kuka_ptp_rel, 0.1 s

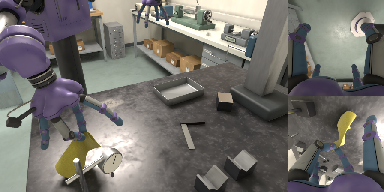R joints 30 54 78 101 -121 -83, 614 -616 137, 27 13 -95, -46 89 -1, 0, tips 0 -12 175, 123 0 175, 0 9 174, -116 0 177. L joints -8 131 121 -78 74 -85, 444 405 243, 0 0 -100, 0 -100 0, 195, tips 0 110 179, 110 0 179, 0 -110 179, -110 0 179. Camera 955 -931 528, -34 77 -53, 92 39 -2

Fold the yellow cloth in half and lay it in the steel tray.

R: PTP_REL {A1 0.35, A2 -0.39, A3 2.66, A4 0.19, A5 -0.32, A6 3.19}
R: GRIP(0.5)
R: SET_thumb({thumb_x 0.0, thumb_y 1.1, thumb_z -0.4})
L: PTP_REL {A1 -0.22, A2 0.14, A3 -0.18, A4 0.22, A5 -0.17, A6 -0.14}
